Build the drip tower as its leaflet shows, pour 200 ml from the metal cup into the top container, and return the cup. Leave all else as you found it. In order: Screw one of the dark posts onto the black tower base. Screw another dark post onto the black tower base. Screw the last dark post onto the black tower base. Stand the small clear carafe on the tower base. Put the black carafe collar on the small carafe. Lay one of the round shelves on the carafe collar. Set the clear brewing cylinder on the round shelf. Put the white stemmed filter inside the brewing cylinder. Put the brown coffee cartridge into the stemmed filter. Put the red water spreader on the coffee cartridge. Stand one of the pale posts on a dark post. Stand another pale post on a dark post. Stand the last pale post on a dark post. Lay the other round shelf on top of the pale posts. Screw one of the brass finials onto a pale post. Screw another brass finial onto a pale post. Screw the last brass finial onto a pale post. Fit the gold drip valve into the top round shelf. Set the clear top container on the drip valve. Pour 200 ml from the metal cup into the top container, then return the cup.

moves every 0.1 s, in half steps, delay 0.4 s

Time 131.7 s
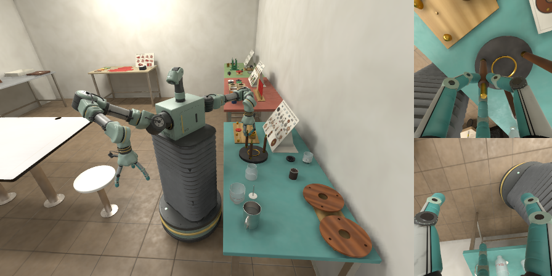C530 R400659440500600500569500573142t500418647i571541647m429541647e348574479 L567677567500600500599500486013t500515645i512493646m487492646e571624637

L498498500498644500500i482510488
L498498500500644500500
L498498500500644500500
L498498500500644500500
Re500498500 L498498500500644500500e500490500
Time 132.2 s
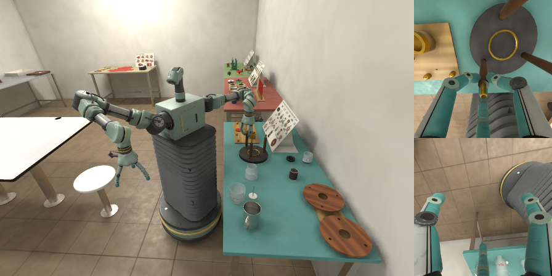C530 R400659440500600500569500573142t500418647i571541647m429541647e348574479 L567677567500600500530500405014t500515646i512493646m487492646e571624637

L498498500500642500500i482510489m518513488
L498498500500642500500
L498498500500642500500
L498498502500642500500
L498498502500642500500
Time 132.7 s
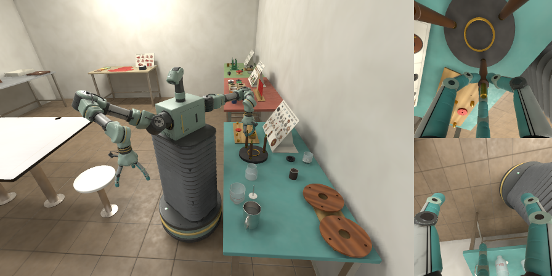C530 R401659440500600500569500573142t500418647i571541647m429541647e348574479 L567677567500600500433500426014t500516646i512493646m487493646e571623637

L498498502500642500500
L498498502500636500500
L500498502500598500500
hold
Li483511489m519512488
